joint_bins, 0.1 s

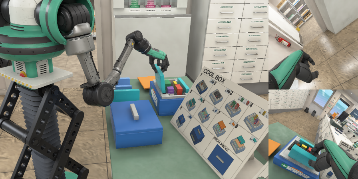R joints 2 15 1 126 -16 -91 47, 449 -332 201, 19 -4 -98, 67 -73 16, 14, tips 15 31 124, 24 60 126, 6 60 125, -10 43 56, -22 42 50. L joints -2 24 34 111 11 -85 20, 381 545 172, 0 0 -100, -70 -71 0, 11, tips 16 -28 124, 15 -66 126, 6 -43 74, -10 -40 66, -21 -40 60. Torso joints 367. Base. Camera -587 -923 630, 74 53 -41, 59 -81 1

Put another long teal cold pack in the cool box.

130 128 130 126 132 126 126 0 128 128 128 128 128 128 128 128 128 128 128 128 128 128 128 128 128 128 128 128 128 128 29 128 128 128 128 128 128 128 128 128 128 128 128 128 128 128 128 128 128 128
